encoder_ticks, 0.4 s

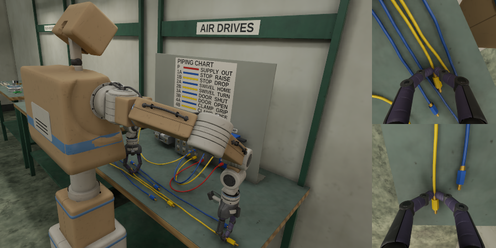R joints 86 82 -120 95 -56 -3 103, 250 -552 18, -1 0 -100, 100 -3 -1, 1, tips 0 -8 148, 0 10 148. L joints 79 -2 -110 96 -66 -11 156, 264 28 18, -5 -10 -99, -87 50 0, 0, tips 0 7 147, 0 -9 147. Torso joints 592. Base. Camera -340 -881 631, 70 65 -31, 69 -72 6
3028,2983,686,3124,1406,2013,3221,1,0,-8,148,0,10,148,2943,2031,797,3143,1302,1918,3828,0,0,7,147,0,-9,147,592,0,0,2048

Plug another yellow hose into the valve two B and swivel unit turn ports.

3065,3014,717,3158,1339,2006,3224,0,0,23,128,0,-32,118,2972,2039,826,3185,1270,1934,3862,0,0,-20,131,0,29,122,592,0,0,2048
